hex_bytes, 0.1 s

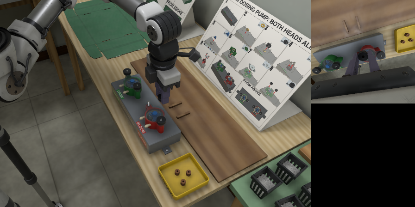R 21 566 554, 1 100 0, 42 0 -91, 25. Base. Camera 706, 0 73 68, 100 0 0

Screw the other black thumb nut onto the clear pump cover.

7907898238017FE6F4DA2800800800
